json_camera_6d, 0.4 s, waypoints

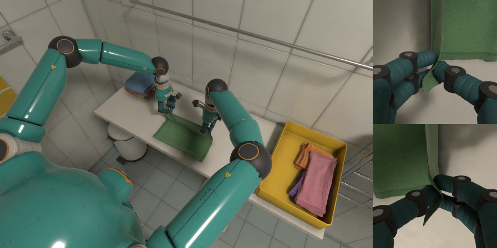R 87 23 893, -6 59 81, 54 -66 52, 0, tips 0 -4 143, 12 7 145, -12 7 145. L -85 -61 961, 7 65 76, -53 67 -52, 0, tips 0 6 143, 12 -7 145, -12 -6 145. Base. Camera 1667, -2 -61 -79
{"right": {"position": [0.087, 0.023, 0.893], "rotation": [-0.842, -0.464, 0.274, 0.536, -0.664, 0.522], "gripper": 0.000, "thumb": [0.000, -0.004, 0.143], "index": [0.012, 0.007, 0.145], "middle": [-0.012, 0.007, 0.145]}, "left": {"position": [-0.085, -0.061, 0.961], "rotation": [0.842, 0.370, -0.393, -0.535, 0.667, -0.519], "gripper": 0.000, "thumb": [0.000, 0.006, 0.143], "index": [0.012, -0.007, 0.145], "middle": [-0.012, -0.006, 0.145]}, "base": [0.000, 0.000, 0.000]}

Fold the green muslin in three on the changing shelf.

{"right": {"position": [0.078, 0.041, 0.893], "rotation": [-0.846, -0.460, 0.268, 0.532, -0.721, 0.443], "gripper": 0.000, "thumb": [0.000, 0.005, 0.138], "index": [0.012, 0.000, 0.141], "middle": [-0.012, -0.001, 0.141]}, "left": {"position": [-0.093, -0.042, 0.961], "rotation": [0.839, 0.373, -0.397, -0.530, 0.725, -0.439], "gripper": 0.000, "thumb": [0.000, -0.004, 0.138], "index": [0.012, 0.001, 0.142], "middle": [-0.012, 0.003, 0.141]}, "base": [0.001, 0.000, 0.000]}
